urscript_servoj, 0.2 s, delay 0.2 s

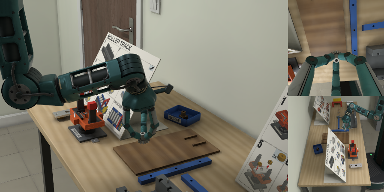R joints 50 -2 108 43 -88 109, 357 -193 111, 13 -3 -99, -89 -44 -10, 13, tips 0 -13 152, 13 8 152, -13 8 153. Torso joints 840. Base. Camera -471 -778 646, 76 53 -38, 58 -82 1
servoj([0.8679, -0.0325, 1.8927, 0.7479, -1.5409, 1.8955])
rq_move(233)
set_thumb([0.000, -0.013, 0.152])
set_index([0.013, 0.008, 0.152])
set_middle([-0.013, 0.008, 0.153])
set_torso([0.840])
set_base([0.000, 0.000, 0.0000])

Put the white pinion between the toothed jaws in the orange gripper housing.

servoj([1.0470, -0.1114, 2.0295, 0.8682, -1.4166, 1.8905])
rq_move(255)
set_thumb([0.000, -0.010, 0.151])
set_index([0.010, 0.005, 0.150])
set_middle([-0.008, 0.005, 0.150])
set_base([0.000, 0.000, -0.0002])
